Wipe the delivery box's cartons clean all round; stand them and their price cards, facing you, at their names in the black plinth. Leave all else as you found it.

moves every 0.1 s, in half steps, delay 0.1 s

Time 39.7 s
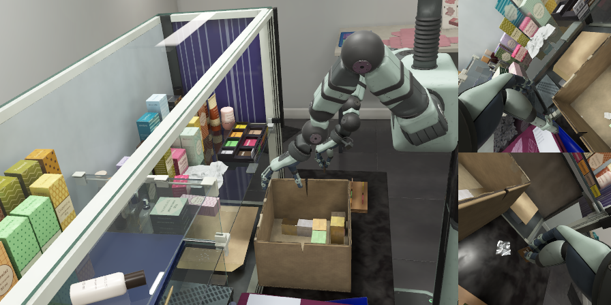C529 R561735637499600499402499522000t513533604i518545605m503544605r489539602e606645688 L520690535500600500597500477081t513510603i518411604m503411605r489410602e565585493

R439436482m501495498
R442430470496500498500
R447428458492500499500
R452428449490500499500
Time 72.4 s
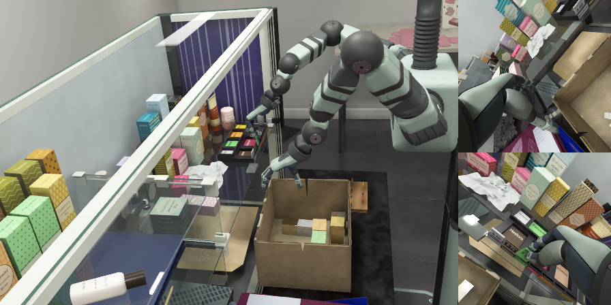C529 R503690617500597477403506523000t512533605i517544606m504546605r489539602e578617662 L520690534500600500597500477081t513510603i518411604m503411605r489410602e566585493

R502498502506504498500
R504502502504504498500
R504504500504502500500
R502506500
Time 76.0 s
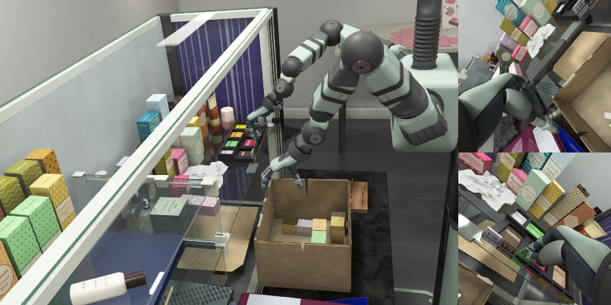C529 R502691618490598483403494525000t513533605i517544606m504546605r489539602e578616662 L520690534500600500597500477081t513510603i518411604m503411605r489410602e566585493

hold
R502500500
Rt500509497m500499500
hold
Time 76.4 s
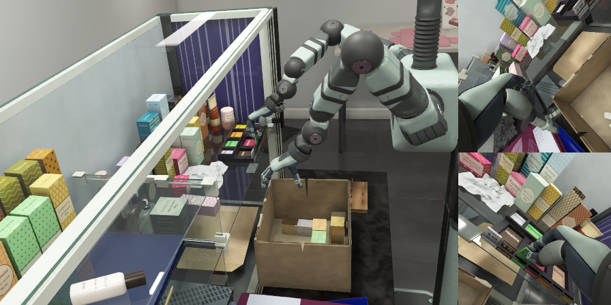C529 R502691618488598483404492525000t513533605i517544606m504546605r489539602e578617662 L520690534500600500597500477081t513510603i518411604m503411605r489410602e566585493

hold
R504498500498502500500
R504500502496506500500
R504500504494508502500
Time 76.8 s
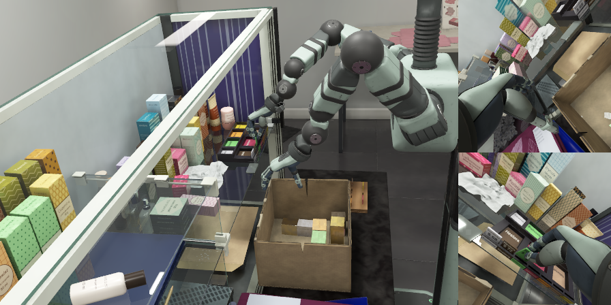C529 R502691618487598482404492527000t512533605i517544606m504547605r489539602e578617663 L520690534500600500597500477081t513510603i518411604m503411605r489410602e566585493

R504500502492506503500
R504502500494504500500
R504504502
R502504500
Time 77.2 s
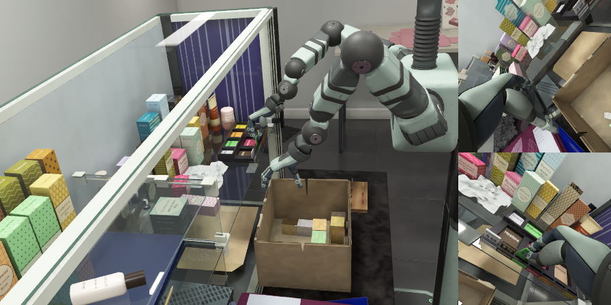C529 R502691618486597478405493531000t512533605i517544606m504547605r489539602e579618664 L520690535500600500597500477081t513510603i518411604m503411605r489410602e566585493

R502498500
hold
hold
hold
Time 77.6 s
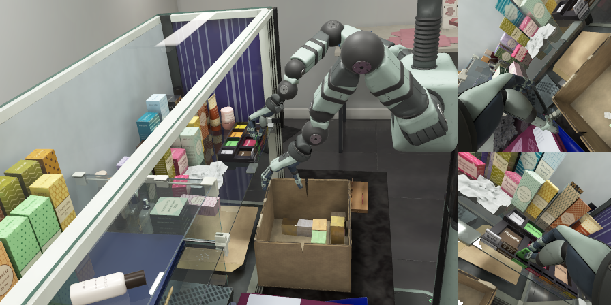C529 R502691618486597479405493531000t512533605i517544606m504547606r489539602e579618664 L520690534500600500597500477081t513510603i518411604m503411605r489410602e566585493

hold
Rt502509497m500497498
hold
R502498500498500500500
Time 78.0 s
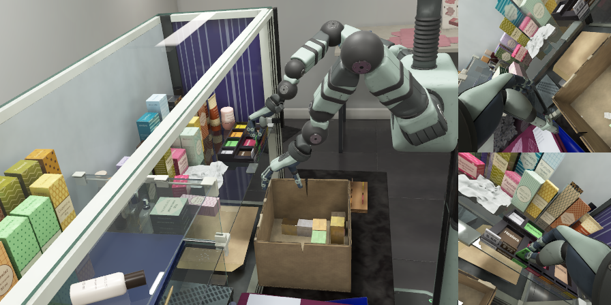C529 R502691618486597479405493531000t512533605i517544606m503547605r489539602e579618664 L520690534500600500597500477081t513510603i518411604m503411605r489410602e566585493

hold
R504500502
R504502502
R504504500
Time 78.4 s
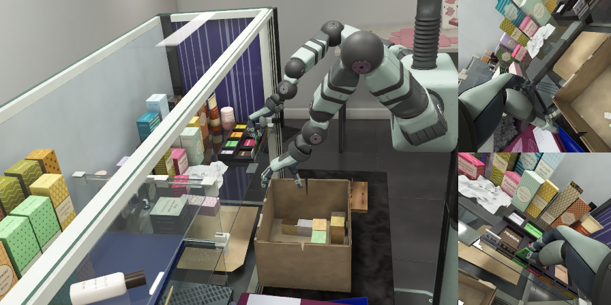C529 R503692618486596478405493531000t512533605i517544606m503546605r489539602e579618664 L520690534500600500597500477081t513510603i518411604m503411605r489410602e566585493

R502504500500498498500
R502498500500500500500
hold
R502498500500500500500
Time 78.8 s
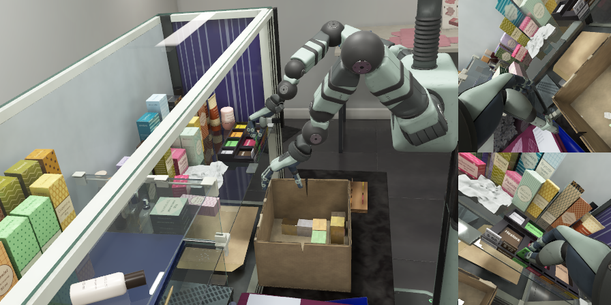C529 R503692618486596478405493531000t512533605i517544606m503546605r489539602e579618664 L520690534500600500597500477081t513510603i518411604m503411605r489410602e566585493

hold
Rt501509497m500498500
hold
R502498500498500500500
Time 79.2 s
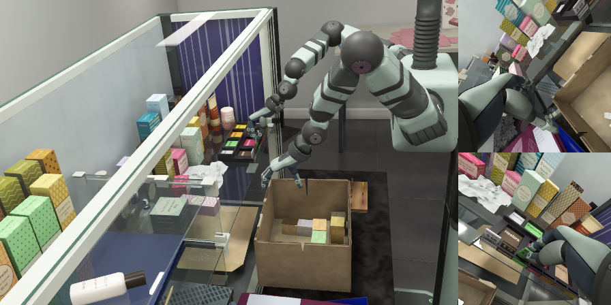C529 R503692618486597478405494531000t512533605i517544606m503546605r489539602e579618664 L520690534500600500597500477081t513510603i518411604m503411605r489410602e566585493

R504500502496500500500
R504500504492500503500
R504500504490500503500
R504500504492500501500
